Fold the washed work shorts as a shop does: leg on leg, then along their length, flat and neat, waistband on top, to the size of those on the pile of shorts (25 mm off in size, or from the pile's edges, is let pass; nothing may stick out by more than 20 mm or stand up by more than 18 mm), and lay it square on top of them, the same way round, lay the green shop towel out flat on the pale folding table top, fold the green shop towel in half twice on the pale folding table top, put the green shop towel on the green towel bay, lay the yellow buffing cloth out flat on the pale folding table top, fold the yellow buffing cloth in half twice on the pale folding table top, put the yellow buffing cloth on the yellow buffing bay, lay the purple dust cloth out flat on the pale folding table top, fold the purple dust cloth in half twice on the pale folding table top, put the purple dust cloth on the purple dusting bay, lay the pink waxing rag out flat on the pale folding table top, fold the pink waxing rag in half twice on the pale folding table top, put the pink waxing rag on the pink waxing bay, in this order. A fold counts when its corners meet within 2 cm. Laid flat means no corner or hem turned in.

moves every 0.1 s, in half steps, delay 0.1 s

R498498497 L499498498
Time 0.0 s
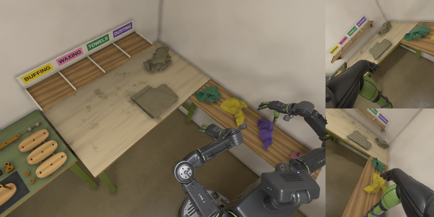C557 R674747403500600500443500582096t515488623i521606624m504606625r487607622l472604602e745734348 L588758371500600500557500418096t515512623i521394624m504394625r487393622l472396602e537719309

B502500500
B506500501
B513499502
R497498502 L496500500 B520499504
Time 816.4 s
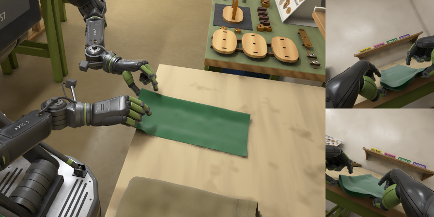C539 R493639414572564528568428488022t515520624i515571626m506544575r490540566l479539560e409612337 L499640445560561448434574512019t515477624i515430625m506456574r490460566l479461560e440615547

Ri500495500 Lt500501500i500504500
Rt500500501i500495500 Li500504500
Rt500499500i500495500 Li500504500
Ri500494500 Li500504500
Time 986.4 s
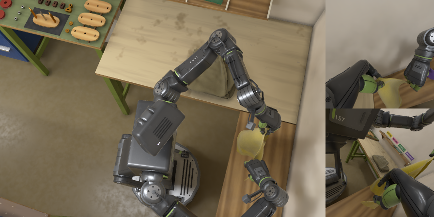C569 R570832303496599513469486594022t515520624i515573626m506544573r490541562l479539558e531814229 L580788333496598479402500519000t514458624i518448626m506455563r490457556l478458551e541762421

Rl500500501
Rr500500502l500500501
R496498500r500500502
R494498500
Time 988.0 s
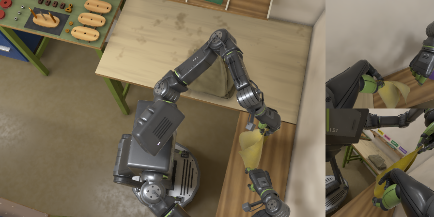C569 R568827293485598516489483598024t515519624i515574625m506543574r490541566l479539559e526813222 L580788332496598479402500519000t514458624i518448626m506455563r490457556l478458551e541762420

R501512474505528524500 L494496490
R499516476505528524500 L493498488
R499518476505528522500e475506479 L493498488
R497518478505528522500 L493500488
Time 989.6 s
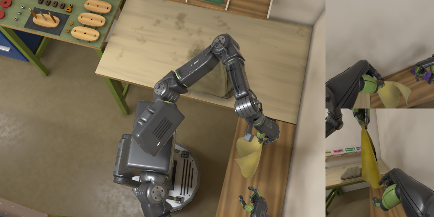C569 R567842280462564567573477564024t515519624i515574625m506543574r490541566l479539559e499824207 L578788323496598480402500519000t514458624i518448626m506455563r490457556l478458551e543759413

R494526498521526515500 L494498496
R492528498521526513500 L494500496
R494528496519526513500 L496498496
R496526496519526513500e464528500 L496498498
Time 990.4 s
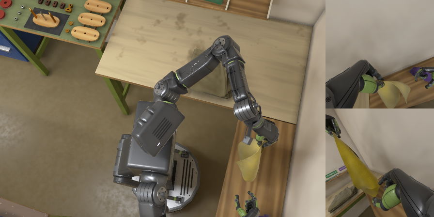C569 R567852279483535592595481525024t515519624i515574625m506543574r490540566l479539559e482832204 L577788321496598479402500519000t514458624i518448626m506455563r490457556l478458551e543759411

R496504502504506502500
R496502502
R498498502500500500500
hold
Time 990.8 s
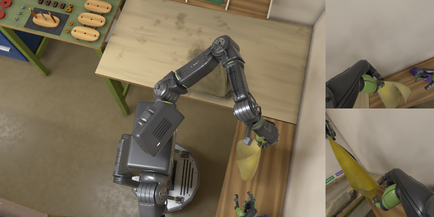C569 R567854279487531594597483519024t515519624i515574625m506543574r490540566l479539559e480835205 L577789320496598479402500519000t514458624i518448626m506455563r490457556l478458551e543758410

hold
hold
R498496506 L496498504
R498496508 L496498506
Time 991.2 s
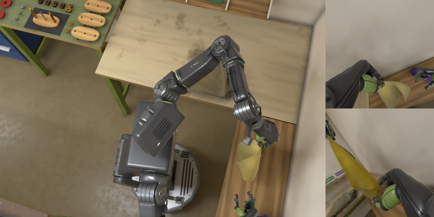C569 R567854279487531594597483519024t515519624i515574625m506543574r490541566l479539559e480835205 L577789320496598479402500519000t514458624i518448626m506455563r490457556l478458551e543758410

hold
R498496504
hold
hold
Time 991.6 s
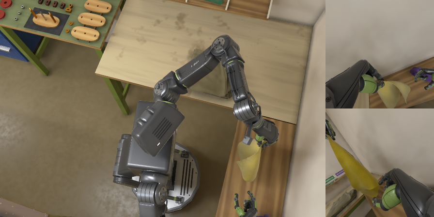C569 R567854280487531594597483519024t515519624i515574625m506543574r490540566l479539559e480835205 L577789321496598479402500519000t514458624i518448626m506455563r490457556l478458551e543758411

hold
hold
L498498504
hold
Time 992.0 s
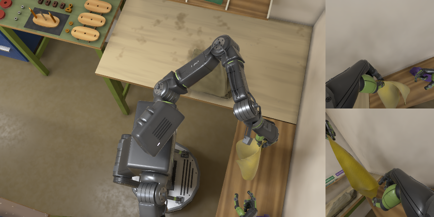C569 R567854280487531594597483519024t515519624i515574625m506543574r490541566l479539559e480835205 L577789321496598479402500519000t514458624i518448626m506455563r490457556l478458551e543758411

hold
hold
hold
hold
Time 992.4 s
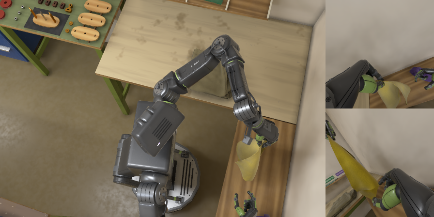C569 R567854280487531594597483519024t515519624i515574625m506543574r490541566l479539559e480835205 L577789321496598479402500519000t514458624i518448626m506455563r490457556l478458551e543758411

hold
hold
hold
hold
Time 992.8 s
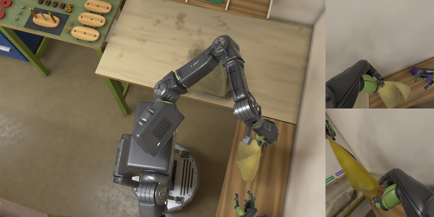C569 R567854280487531594597483519024t515519624i515574625m506543574r490541566l479539559e480835205 L577789321496598479402500519000t514458624i518448626m506455563r490457556l478458551e543758411

hold
hold
hold
hold
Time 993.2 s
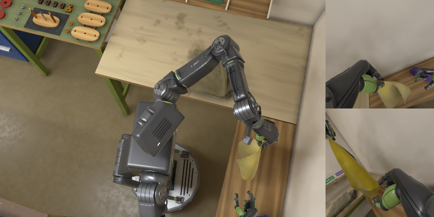C569 R567854280487531594597483519024t515519624i515574625m506543574r490541566l479539559e480835205 L577789321496598479402500519000t514458624i518448626m506455563r490457556l478458551e543758411

hold
hold
hold
hold
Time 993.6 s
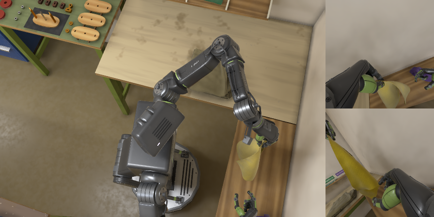C569 R567854280487531594597483519024t515519624i515574625m506543574r490541566l479539559e480835205 L577789321496598479402500519000t514458624i518448626m506455563r490457556l478458551e543758411

hold
hold
hold
hold
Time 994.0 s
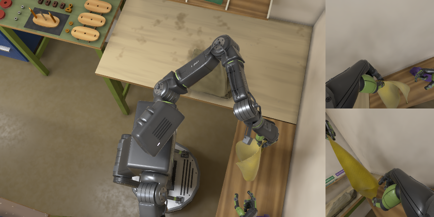C569 R567854280487531594597483519024t515519624i515574625m506543574r490540566l479539559e480835205 L577789321496598479402500519000t514458624i518448626m506455563r490457556l478458551e543758411

hold
hold
hold
hold
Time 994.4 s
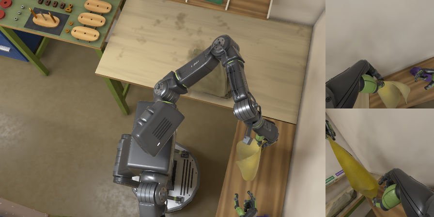C569 R567854280487531594597483519024t515519624i515574625m506543574r490541566l479539559e480835205 L577789321496598479402500519000t514458624i518448626m506455563r490457556l478458551e543758411

hold
hold
hold
hold
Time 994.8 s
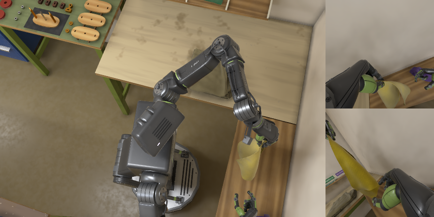C569 R567854280487531594597483519024t515519624i515574625m506543574r490541566l479539559e480835205 L577789321496598479402500519000t514458624i518448626m506455563r490457556l478458551e543758411

hold
hold
hold
hold
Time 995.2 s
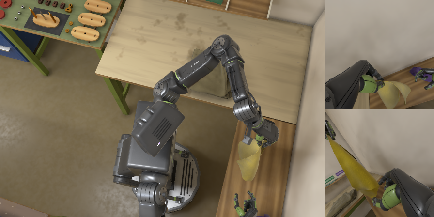C569 R567854280487531594597483519024t515519624i515574625m506543574r490541566l479539559e480835205 L577789321496598479402500519000t514458624i518448626m506455563r490457556l478458551e543758411

hold
hold
hold
hold
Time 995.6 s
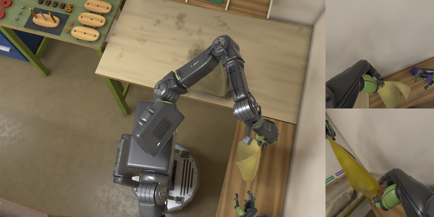C569 R567854280487531594597483519024t515519624i515574625m506543574r490541566l479539559e480835205 L577789321496598479402500519000t514458624i518448626m506455563r490457556l478458551e543758411

hold
hold
hold
hold
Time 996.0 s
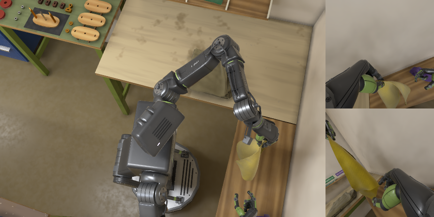C569 R567854280487531594597483519024t515519624i515574625m506543574r490541566l479539559e480835205 L577789321496598479402500519000t514458624i518448626m506455563r490457556l478458551e543758411

hold
hold
hold
hold
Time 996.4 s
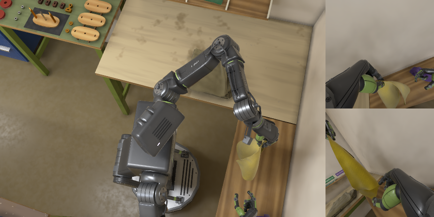C569 R567854280487531594597483519024t515519624i515574625m506543574r490541566l479539559e480835205 L577789321496598479402500519000t514458624i518448626m506455563r490457556l478458551e543758411

hold
hold
hold
hold
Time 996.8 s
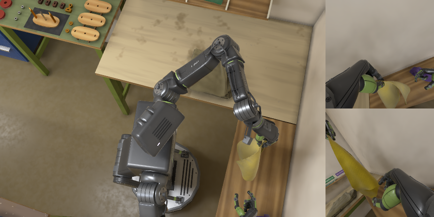C569 R567854280487531594597483519024t515519624i515574625m506543574r490541566l479539559e480835205 L577789321496598479402500519000t514458624i518448626m506455563r490457556l478458551e543758411

hold
hold
hold
hold
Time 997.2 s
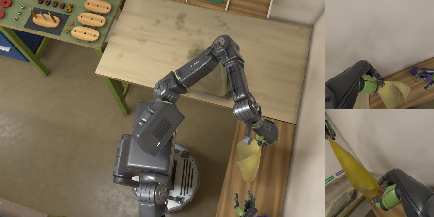C569 R567854280487531594597483519024t515519624i515574625m506543574r490541566l479539559e480835205 L577789321496598479402500519000t514458624i518448626m506455563r490457556l478458551e543758411

hold
hold
hold
hold
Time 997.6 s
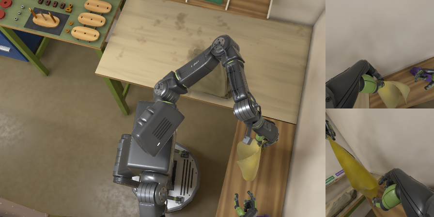C569 R567854280487531594597483519024t515519624i515574625m506543574r490541566l479539559e480835205 L577789321496598479402500519000t514458624i518448626m506455563r490457556l478458551e543758411

hold
hold
hold
hold
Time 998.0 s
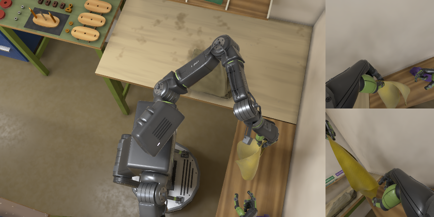C569 R567854280487531594597483519024t515519624i515574625m506543574r490541566l479539559e480835205 L577789321496598479402500519000t514458624i518448626m506455563r490457556l478458551e543758411

hold
hold
hold
hold
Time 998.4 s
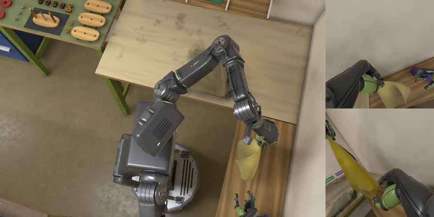C569 R567854280487531594597483519024t515519624i515574625m506543574r490541566l479539559e480835205 L577789321496598479402500519000t514458624i518448626m506455563r490457556l478458551e543758411

hold
hold
hold
hold
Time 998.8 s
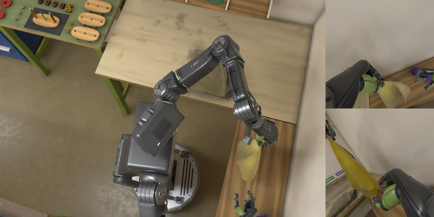C569 R567854280487531594597483519024t515519624i515574625m506543574r490541566l479539559e480835205 L577789321496598479402500519000t514458624i518448626m506455563r490457556l478458551e543758411

hold
hold
hold
hold
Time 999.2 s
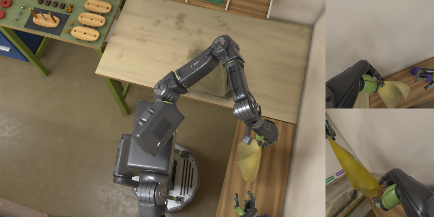C569 R567854280487531594597483519024t515519624i515574625m506543574r490541566l479539559e480835205 L577789321496598479402500519000t514458624i518448626m506455563r490457556l478458551e543758411

hold
hold
hold
hold
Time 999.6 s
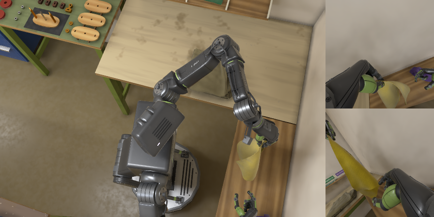C569 R567854280487531594597483519024t515519624i515574625m506543574r490541566l479539559e480835205 L577789321496598479402500519000t514458624i518448626m506455563r490457556l478458551e543758411

hold
hold
hold
hold
hold
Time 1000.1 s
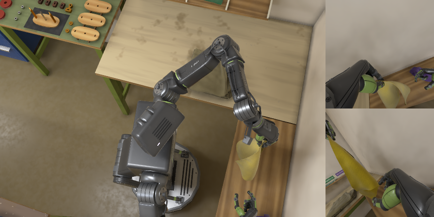C569 R567854280487531594597483519024t515519624i515574625m506543574r490541566l479539559e480835205 L577789321496598479402500519000t514458624i518448626m506455563r490457556l478458551e543758411

hold
hold
hold
hold
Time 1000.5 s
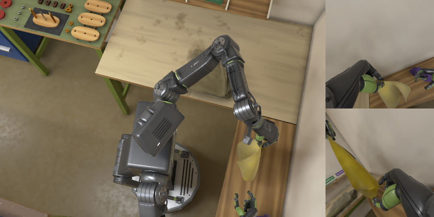C569 R567854280487531594597483519024t515519624i515574625m506543574r490541566l479539559e480835205 L577789321496598479402500519000t514458624i518448626m506455563r490457556l478458551e543758411

hold
hold
hold
R496498502500504500500t500503500i500498500 L500498504500494500500
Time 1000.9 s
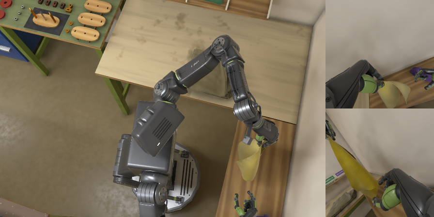C569 R567854280487531594597483519024t515519624i515574625m506543574r490541566l479539559e480835205 L577789321496598479402500519000t514458624i518448626m506455563r490457556l478458551e543758411

R496498502500510500500t500504500i500497500m500500499 L504498506500488500500
R494496502502516500500t501508499i501493499m500500497r500500498l500500498e476504499 L506498506500482500500
R494494502502520500500t500502500i500499500m499500500r499500500l500499500e468510501 L508498504500480500500
R492496502502524502500t500499500m500500501r500500501l500500501 L510498504500476500500
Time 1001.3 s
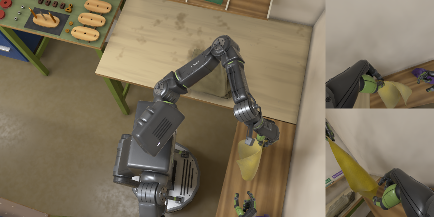C569 R567854280493530595598483512018t515524624i515571625m506543573r490541565l479539559e477835204 L578789321498598479401500511000t515458625i518448626m506455563r490457556l478458551e542757410

R492496504500526502500l500500501e466504500 L512496505500472500500
R494496506502528500500 L512496503500472500500
R494496508502528500500t500499500 L510498504500472500500
R494496508502526502500 L510498504500472500500
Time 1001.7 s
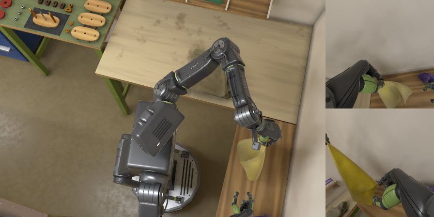C569 R566853280511529595599484493019t515523624i515572625m506543574r490540566l479539560e469836204 L581789322501598479400500492000t515458625i518448626m506455563r490457556l478458551e542755405

R494496506502526502500 L508498502500472500500
R494498508502528500500 L508498502502472500500
R492498510502528500500e498488496 L506498502502470498500e493484468
R494498510502526500500 L504496502500472498500
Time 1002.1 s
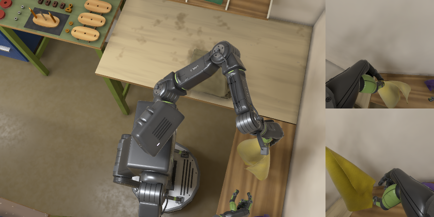C569 R566853281530528591595485473020t515522624i515572625m506543574r490540566l479539560e466834204 L584789322505598480404499471000t515458625i518448626m506455563r490457556l478458551e542752399

R496496508502524500500 L502496502500472500500
R497498512502524502500 L502498500500472500500
R497498514502524502500 L504498500500472500500
R497498516502522502500 L502498498500472500500
